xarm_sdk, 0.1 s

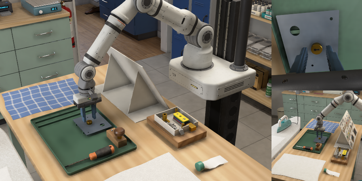R 674 10 49, 1 0 -100, 100 0 1, 36. Base. Camera 1240 1314 933, -46 -75 -47, -84 54 -2
arm.set_servo_cartesian([674.4, 10.5, 48.9, 179.7, 0.1, 89.8])
arm.set_gripper_position(281)
base.move(0.0, 0.0, 0.0)

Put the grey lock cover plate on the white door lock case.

arm.set_servo_cartesian([674.7, 8.2, 30.6, 179.7, 0.1, 89.8])
